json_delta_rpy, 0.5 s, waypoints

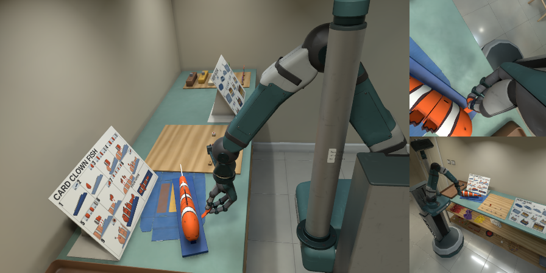R 105 460 949, -16 66 -73, 23 -69 -68, 0, tips 15 40 124, 23 53 126, 6 52 125. Base. Camera -568 302 1637, 83 19 -52, 16 -98 -9

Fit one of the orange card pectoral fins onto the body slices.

{"arm": {"position": {"x": 40.1, "y": 23.5, "z": -11.3}, "rotation": {"roll": -1.7, "pitch": -0.5, "yaw": 1.2}, "thumb": {"thumb_x": 1.2, "thumb_y": 21.0, "thumb_z": -9.0}, "index": {"index_x": -2.4, "index_y": -11.5, "index_z": -4.9}, "middle": {"middle_x": -0.6, "middle_y": -9.7, "middle_z": -5.3}}}
